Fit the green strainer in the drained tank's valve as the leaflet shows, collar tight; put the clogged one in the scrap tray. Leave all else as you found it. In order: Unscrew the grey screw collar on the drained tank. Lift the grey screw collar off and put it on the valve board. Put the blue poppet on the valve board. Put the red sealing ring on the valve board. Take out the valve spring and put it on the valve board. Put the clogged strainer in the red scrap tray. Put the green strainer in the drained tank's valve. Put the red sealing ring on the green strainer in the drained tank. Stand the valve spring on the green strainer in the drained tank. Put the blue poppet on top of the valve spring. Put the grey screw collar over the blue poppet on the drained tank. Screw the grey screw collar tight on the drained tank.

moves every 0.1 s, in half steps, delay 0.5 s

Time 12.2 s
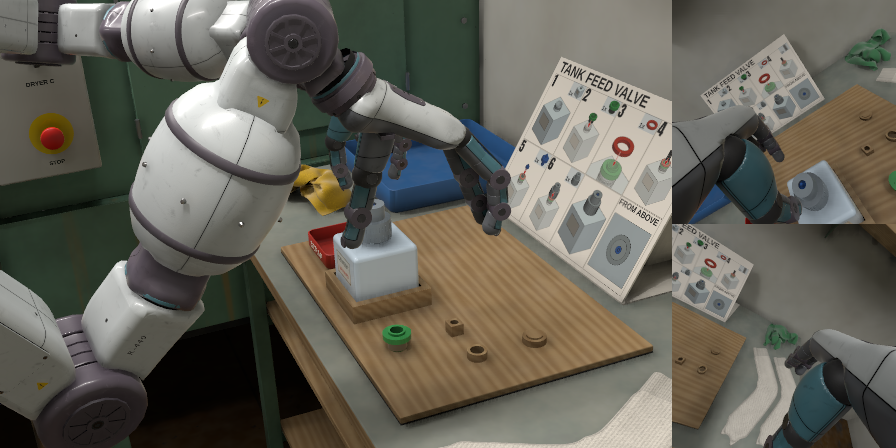C526 R513605461500600499598500517119t521487652i530630654m506630655e421640448 L504631563500600500405501468035t521480653i521404654m508446593e376578610

L502510496500510500500
L504520492500522500500
L506524492500530500500
L504522492498532500500
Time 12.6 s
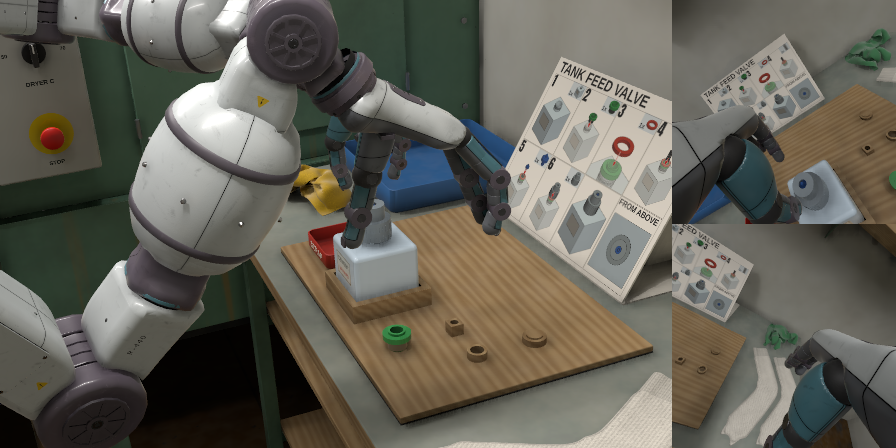C526 R513605461500600499598500517119t521487652i530630654m506630655e421640448 L504631563500600500405500468035t521480653i521404654m508446593e377570612

L502524494498534500500
L502524498498534498500t500499500i500501500
L502524500498534498500t500497500i500503500
L500524500500532500500t501493499i501507499m500500497
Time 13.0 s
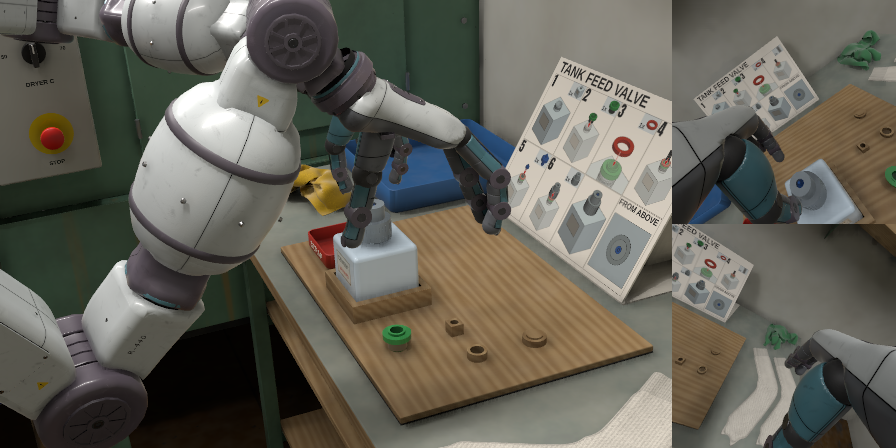C526 R513605461500600499598500517119t521487652i530630654m506630655e421640448 L504633563500600500403500475035t521480653i521404654m508446593e377570612

L500524500500526500500t500499500i500501500m500500499
R500500500 L500520500498524500500m500500501
L500510500498534500500e506490502
L500502500498546500500
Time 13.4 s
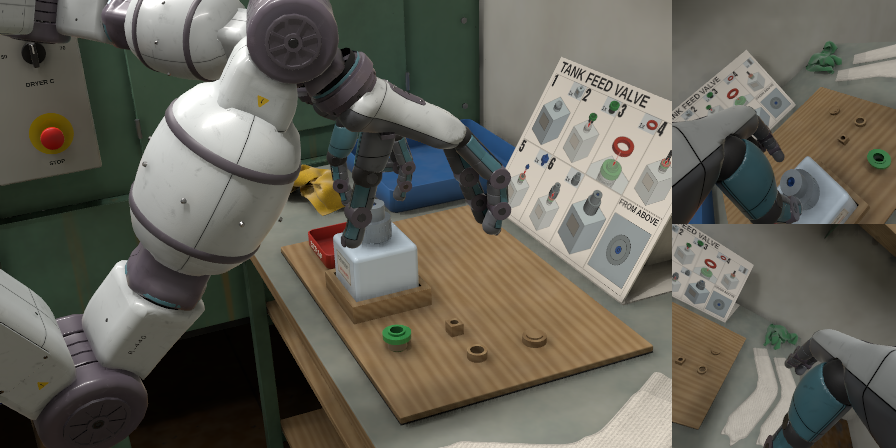C526 R513605461500600499598500517119t521487652i530630654m506630655e421640448 L505638561500600500400500500035t521480653i521404654m508446593e375570612

L500498502500552500500
L500502500500554500500
L500500498498556500500
L502498498498552500500
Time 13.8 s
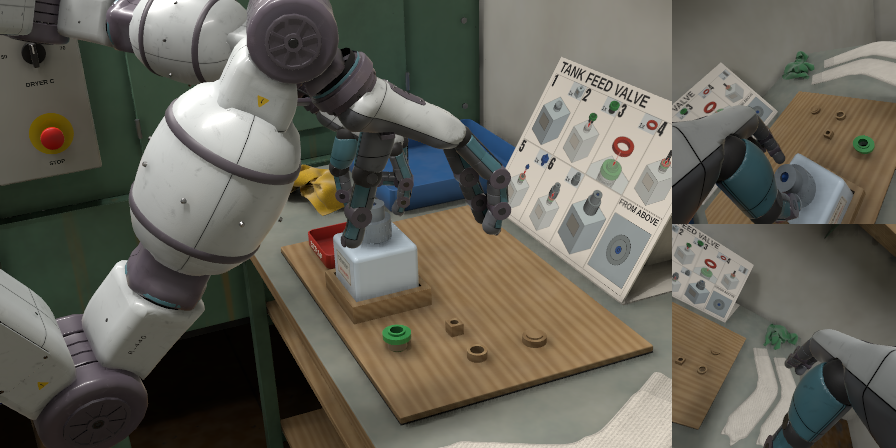C526 R513605461500600499598500517119t521487652i530630654m506630655e421640448 L505643561500600500402500521031t522477653i522407654m508446592e376570612

L502498500498532500500
L500498498498512502500
hold
hold
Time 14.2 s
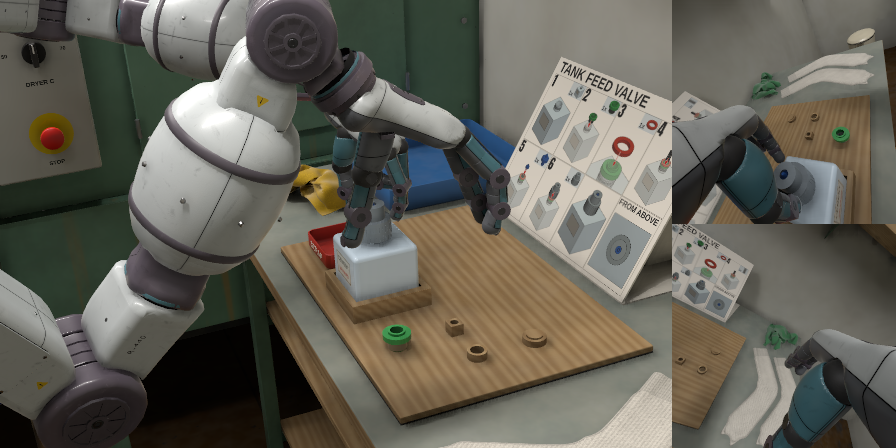C526 R513605461500600499598500517119t521487652i530630654m506630655e421640448 L505644561500600501417500555032t521478653i522406654m509446593e378569612

L500504498
L502508496t500498500i500501500
L502506496t500495500i500504500
Lt500495500
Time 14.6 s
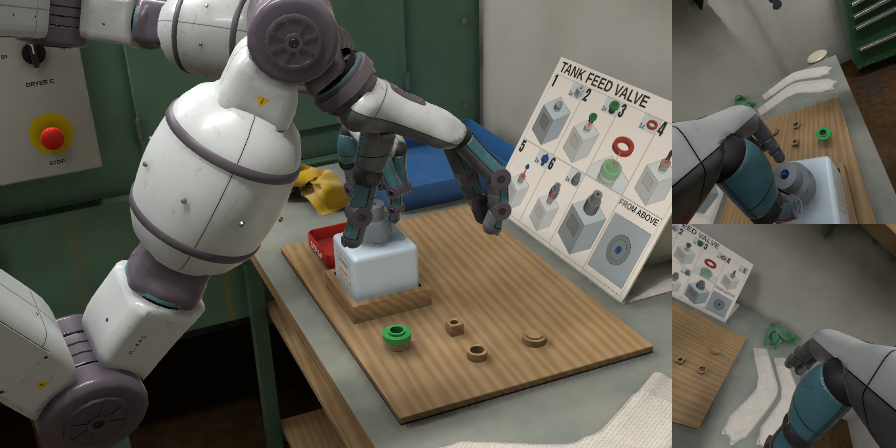C526 R514605461500600499598500517119t521487652i530630654m506630655e421640448 L505644561500600499433501574032t521478653i522406654m509446593e382572611

Lt500501500i500504500
Lt500502500i501504500
Li501504500
Li500504500
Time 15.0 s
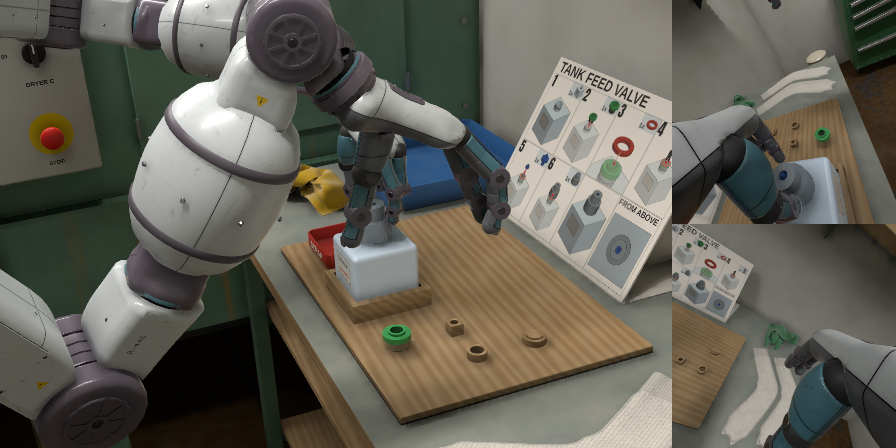C526 R513605461500600499598500517119t521487652i530630654m506630655e421640448 L505644560500600499433500574032t521478653i522406654m509446593e383573611

Li500504500
Li500504500
Li500504500
Lt500495500i500502500m500500499
Lt500493499i500504499m500500497
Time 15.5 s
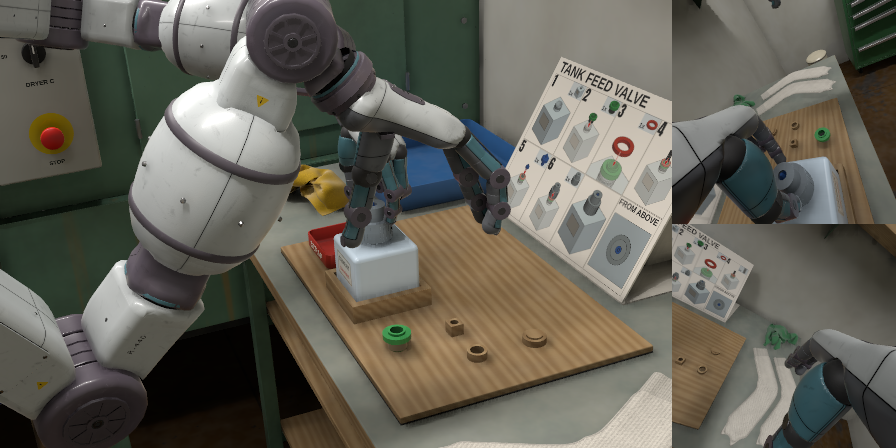C526 R513605461500600499598500517119t521487652i530630654m506630655e421639448 L505644560500600499433500574028t521477653i523412654m509446593e383573611

Lm500500496
Lt501492499i501506499m500500496
Lt501493499i501506499m500500496
Lt501493499i501506499m500500496
Lt501492499i501507499m500500496
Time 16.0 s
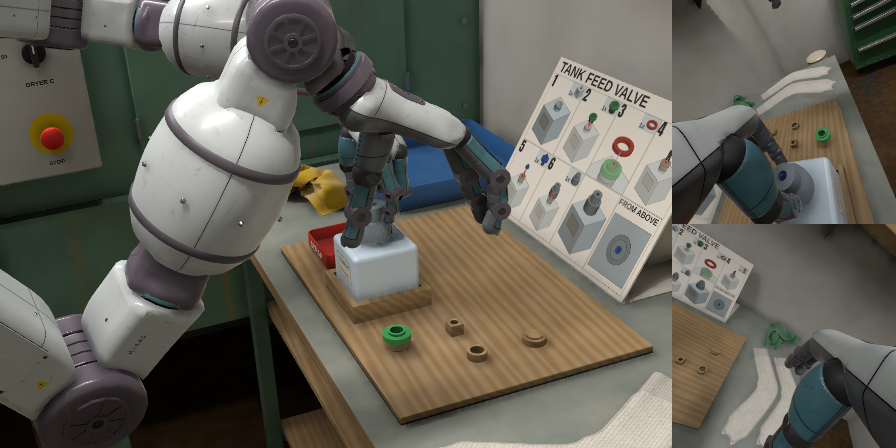C526 R513605461500600499598500517119t521487652i530630654m506630655e421639448 L505644560500600499433500574025t521476653i523415655m509446592e383573611

L500502500500496500500t501491499i501507499m500500497
L498502500500478500500t500489498i501509498m500500497
L498502500502458500500t501487498i501510498
L498502500502446502500t502486497i502512497m500499498
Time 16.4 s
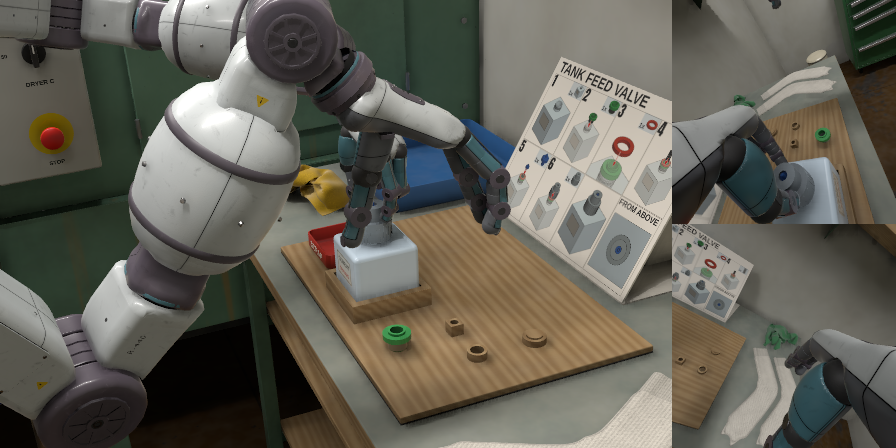C526 R513605461500600499598500517119t521487652i530630654m506630655e421639448 L505644560500600499433501574019t522472653i523419654m509446587e383573611

L498502502500440502500
L498502502500438500500t502485497i502514496m500499497
L498502500502438500500
L498502500502436500500
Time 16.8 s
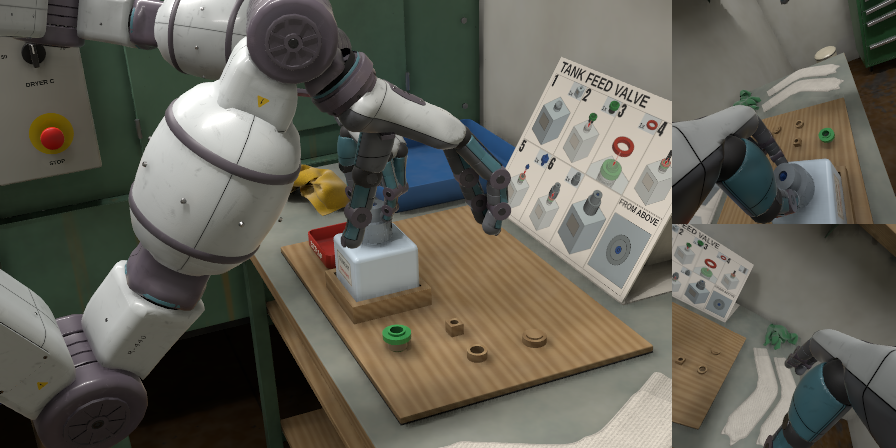C526 R513605461500600499598500517119t521487652i530630654m506630655e421640448 L505644560500600499425501566018t521471653i523420654m509445583e381572611

L498502500502434500500
L498502500502428502500
L498500500502420502500
L498500500502414502500
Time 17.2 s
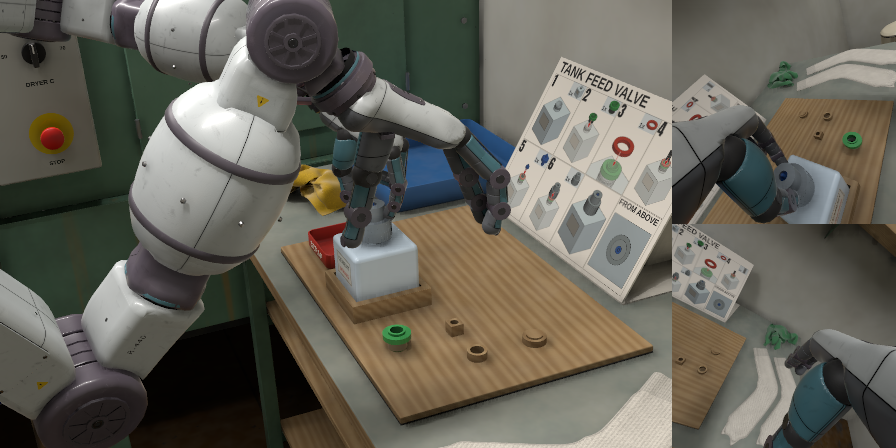C526 R513605461500600499598500517119t521487652i530630654m506630655e421639448 L505644561500600499404500528018t521471653i523419655m509444580e376569612

L498500500502408502500
L500498500502404502500
L500498498504404504500
L500498498504410504500e587568447
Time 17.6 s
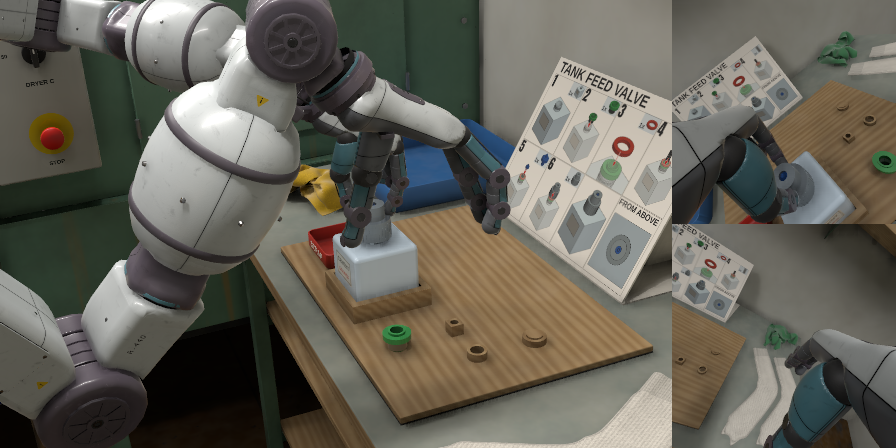C526 R513605461500600499598500517119t521487652i530630654m506630655e421639448 L505643561501600499402500478018t521470653i523419655m509444579e376573611

L500498498502416504500t502488498i502512497
L500498498502436504500t501495499i501505499e564540457
L502498496502456504500t500501500i500499500e553494481
L500500498502470504500e546452508
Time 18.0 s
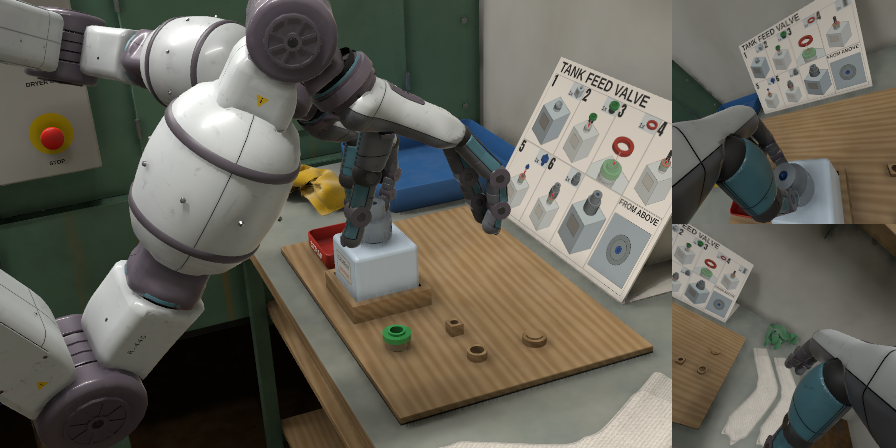C526 R513605461500600499598500517119t521487652i530630654m506630655e421640448 L504643562502600498438500421018t521470653i523419655m509444579e386586605

hold
L498500502500496502500t501501500i500499500
Lt501502500i500498500
Lt501506500i499492500m500501503
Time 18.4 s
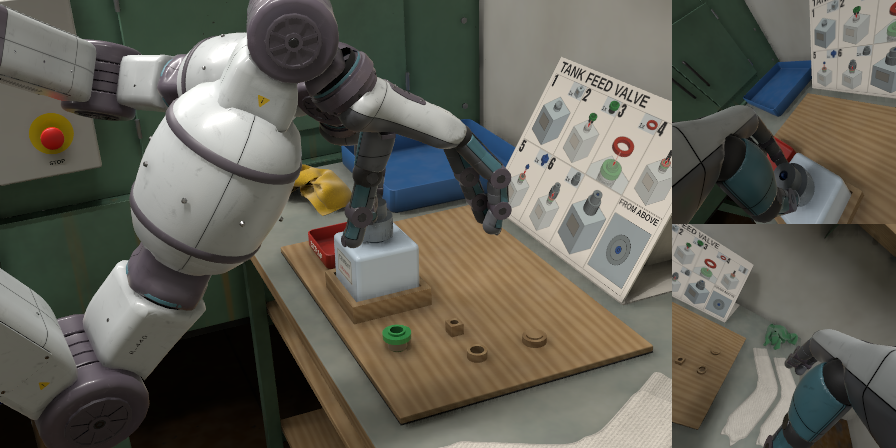C526 R514605461500600499598500517119t521487652i530630654m506630655e421640449 L504643561501600499487499401019t521471653i523419655m509444579e401598595

Lt500509500i498490500m500501507
Lt500505500m500500507
Lt500501500m500500508
Lt500498500i500499500m500500507
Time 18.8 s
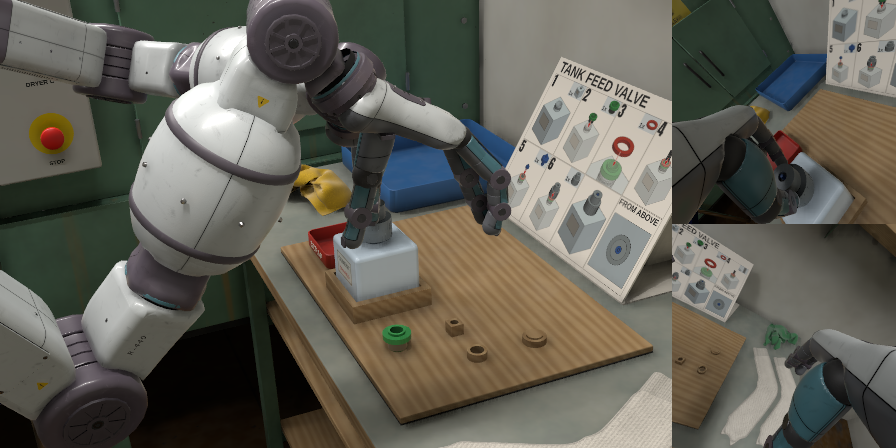C526 R513605461500600499598500517119t521487652i530630654m506630655e421640448 L504643561501600500497500400022t521473653i523417655m509444579e406592596

L500500500500506500500t500498500
L500502500500526500500e483478517
L500502500500548500500m500500501
L500500500500570500500
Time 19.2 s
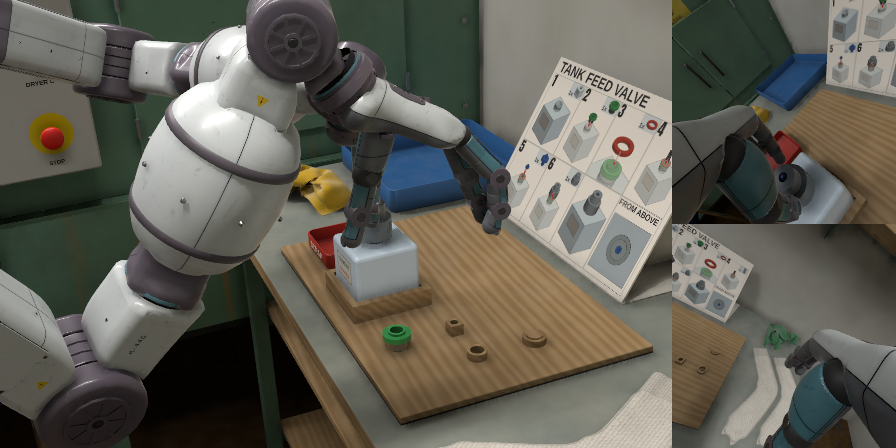C526 R513605461500600499598500517119t521487652i530630654m506630655e421639448 L504643561500600500497500400033t521480653i522407655m509445586e406592596

L498500500498586498500
L498498500496598498500e413430551
L498498498496604498500
L500500498496602498500
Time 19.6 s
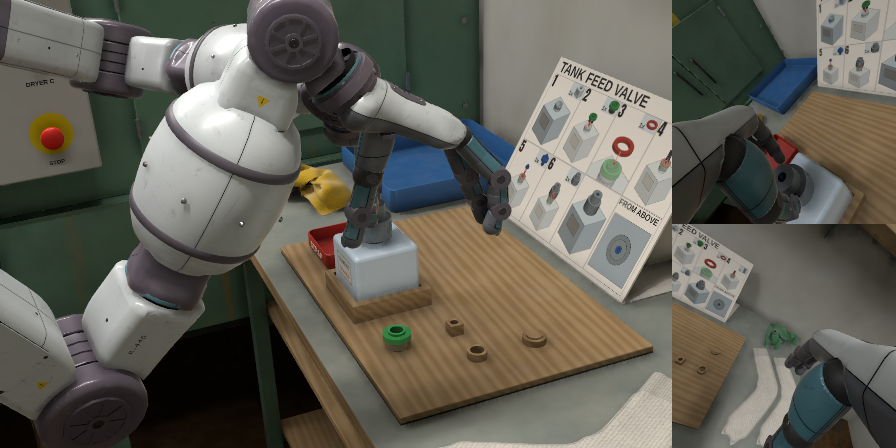C526 R514605461500600499598500517119t521487652i530630654m506630655e421639448 L504643561500600500484500401031t521478653i522407655m509445592e405590598

L500500498496598496500
L500498500494586496500
L500498500494572498500
L500500500496566498500e488462509
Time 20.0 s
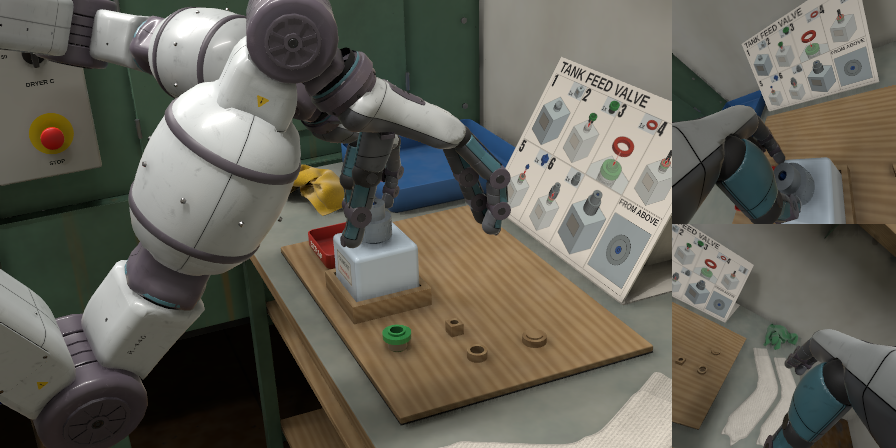C526 R513605461500600499598500518119t521487652i530630654m506630655e421639448 L504643561499600501427500431031t521478653i522407655m509445592e391579607

L500500500496562498500
L502498502496560498500
L500502500496560500500
L502498500496560500500
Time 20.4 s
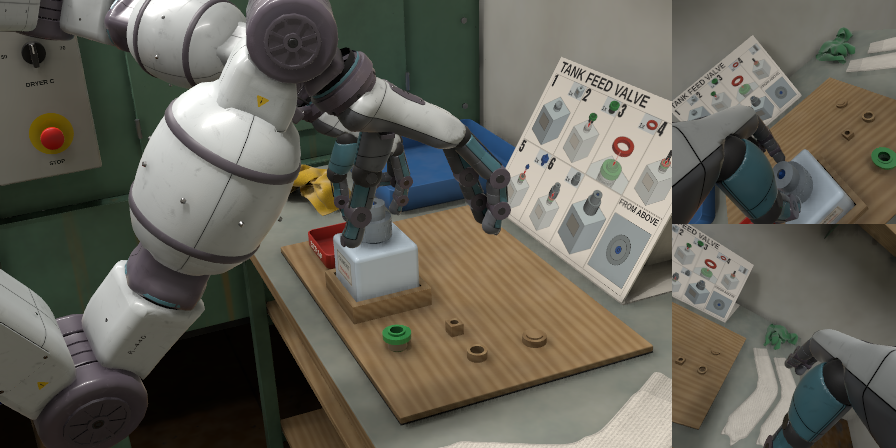C526 R513605461500600499598500517119t521487652i530630654m506630655e421640449 L504643561499600501400499492031t521478653i522407655m509445592e378568612

L502498500498560500500
L502500498498564500500
L502500498498566500500
L502500498498570500500
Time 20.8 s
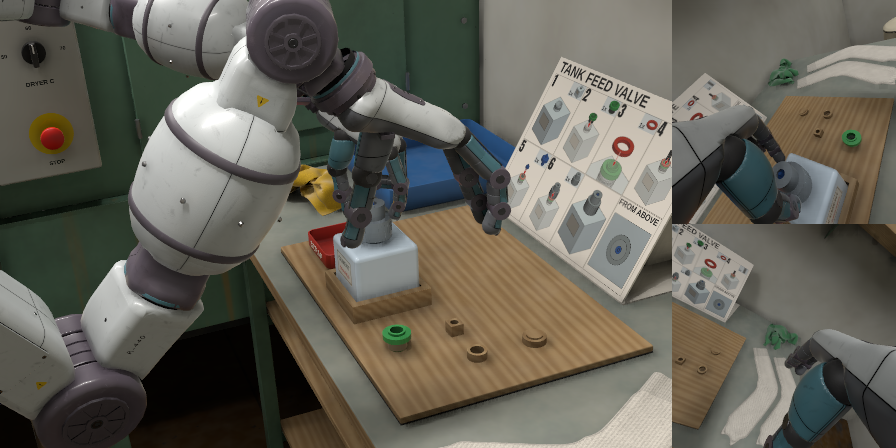C526 R513605461500600499598500517119t521487652i530630654m506630655e421639448 L504644561500600501407499538031t521478653i522407655m509445592e377563613

L500500498498576502500
L500500498498570502500
L502500498498554502500
L500500498500534502500
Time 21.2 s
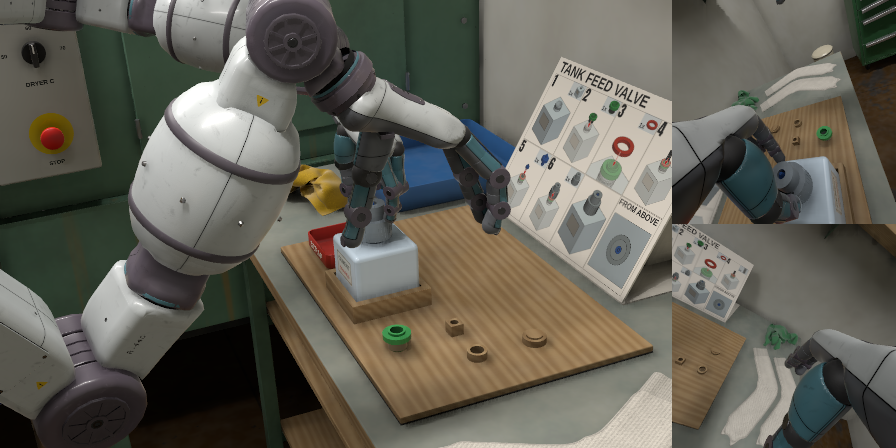C526 R513605461500600499598500517119t521487652i530630654m506630655e421639448 L504643561500600501434500575031t521478653i522407655m509445592e382565612

L500498498500516502500
hold
hold
hold
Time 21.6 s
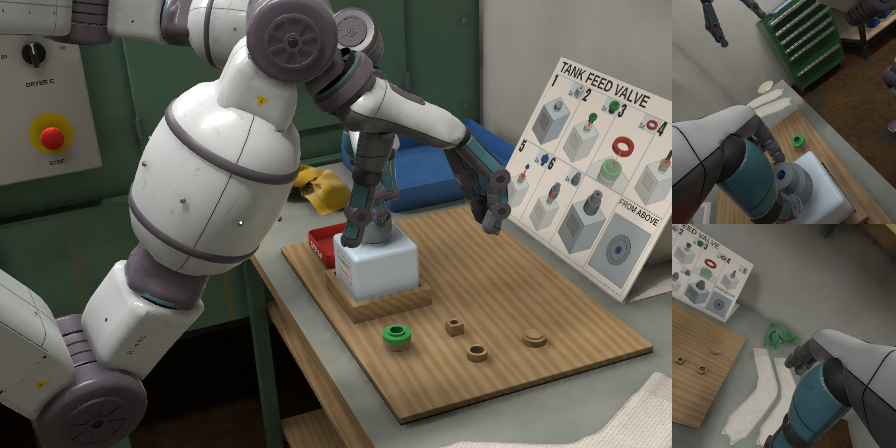C526 R513605461500600499598500517119t521487652i530630654m506630655e421639448 L504644560501600499479501598031t521478653i522407655m509445592e393571609

Lt500497500i500504500
Lt500495500i501506500
Li501506500
Lt500496500i501506500
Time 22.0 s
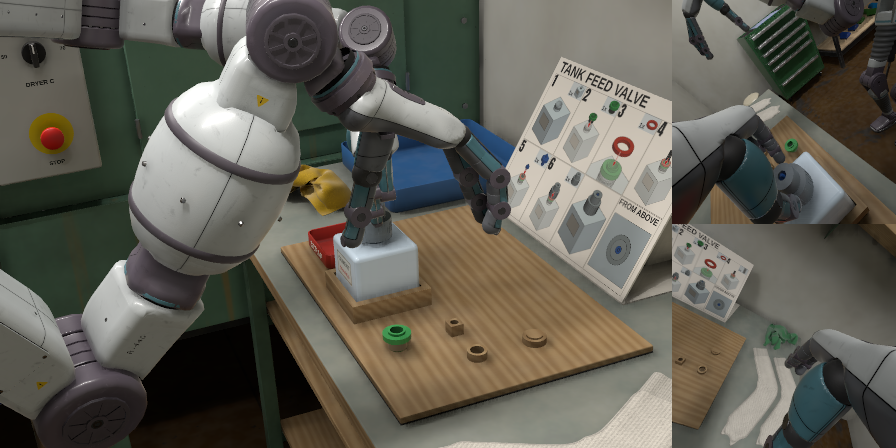C526 R513605461500600499598500517119t521487652i530630654m506630655e421639448 L504643560500600499490501599031t521478653i522407655m509445592e397573607

Lt500496500i500505500
Li500505500
Lt500496500i501505500
Lt500498499i500503499
Lt500493499i501508498m500500498
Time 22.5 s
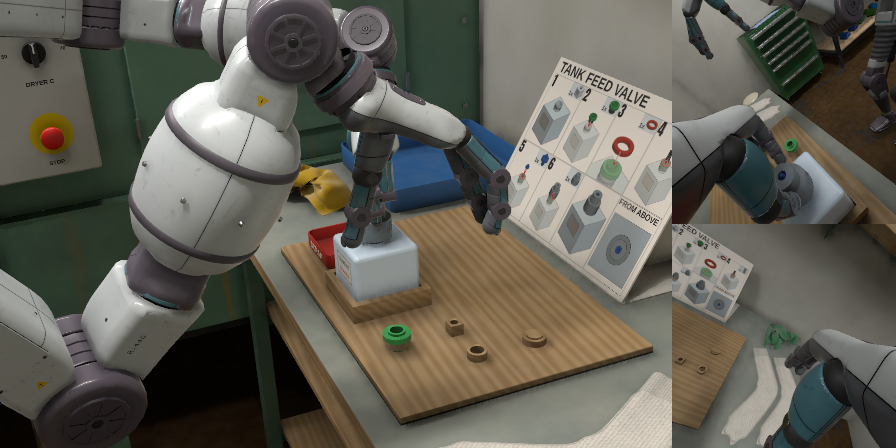C526 R513605461500600499598500517119t521487652i530630654m506630655e421639448 L504643560500600499490501599025t521474653i522412655m509445592e398573607

Lt501487497i502513496m500501496
L500500500500488500500t501486497i502513496
L500500500500466500500t501486497i502514497m500500496
L500500502502444500500m500500496
L498500502502426500500m500500496e437468523
L498500502500420500500m500500496
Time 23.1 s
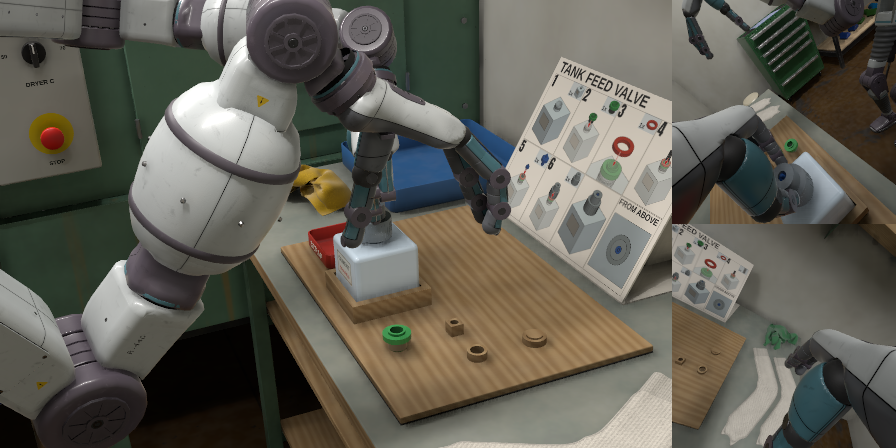C526 R513605461500600499598500517119t521487652i530630654m506630655e421639448 L504643560500600499490501599019t522471653i523417655m509445592e398573607

L498502502500428498500
L500502502500434498500m500500496
L498502502500438498500
L498502500502440500500
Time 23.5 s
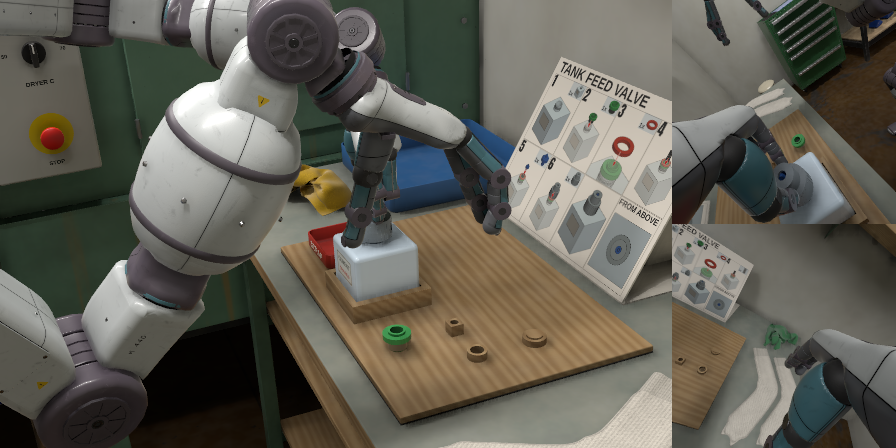C526 R513605461500600499598500517119t521487652i530630654m506630655e421639448 L504643560499600500467500594018t521470653i523418655m509446587e392571609

L498502502502440500500t503486497m500499498
L500502502502440500500
L498502500502438500500
L498502500502434500500
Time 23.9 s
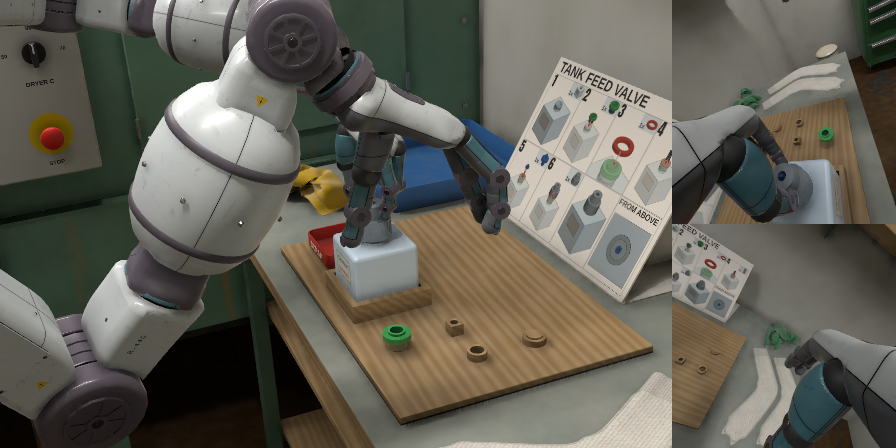C526 R513605461500600499598500517119t521487652i530630654m506630655e421639448 L504643561499600500423500564018t521470653i523418655m509446582e381565613

L500502502502432500500
L500502502502426500500
L500502500504412502500
L500502500504400502500
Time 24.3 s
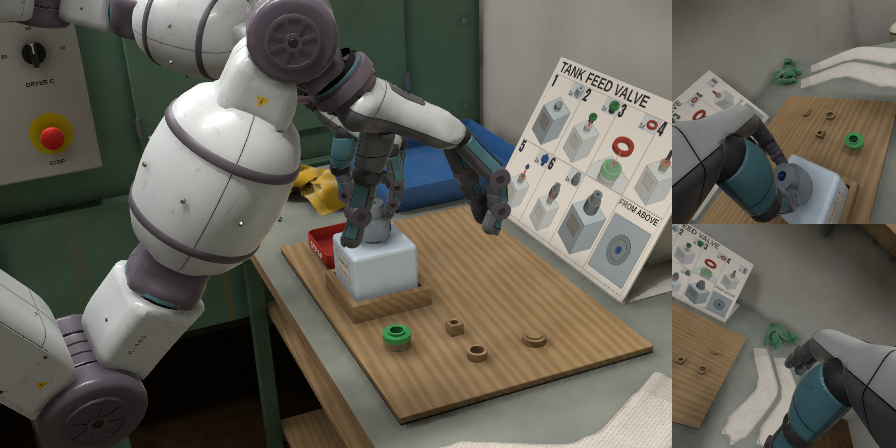C526 R513605461500600499598500517119t521487652i530630654m506630655e421640448 L504643561499600499403500524018t521470653i523418655m509445579e377564613

L500502500504394502500e584570461
L500502500504394502500
L500502500504402504500
L498502500504416506500t502490498i501509497e582556452
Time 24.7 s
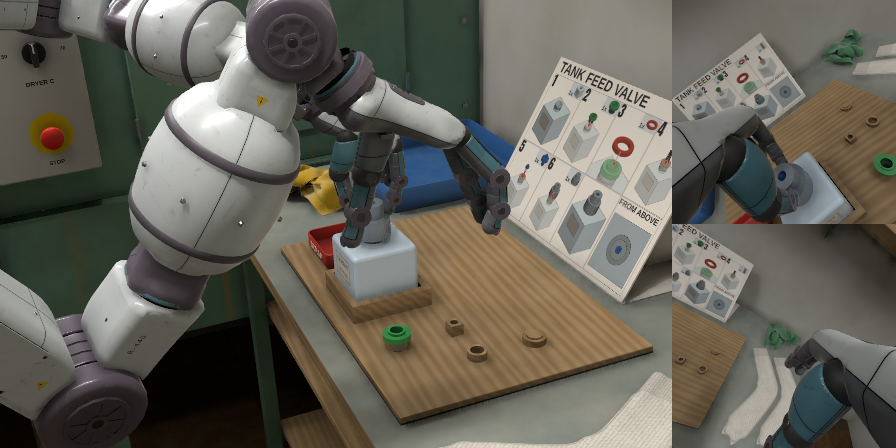C526 R513605461500600499598500517119t521487652i530630654m506630655e421640448 L504643561500600498404500474018t521470653i523418655m509445579e379568612

L498502498504438506500t500497500i500503500
L500502498504458504500t499500500i500499500
L500502500502478504500t500501500
L498502500i500499500
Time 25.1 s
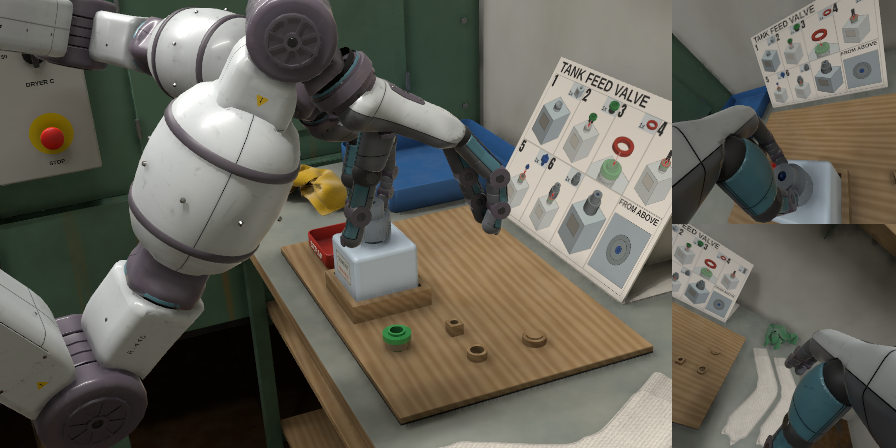C526 R513605461500600499598500517119t521487652i530630654m506630655e421639448 L504643561502600498448500415018t521470653i523418655m509445579e393582605

Lt501501500i500499500
L500500500500504500500t500503500i499496500
L502502500500524500500t500507500i499490500m500501505e483480517
L500502502500546500500t500507500i499490500m500501508
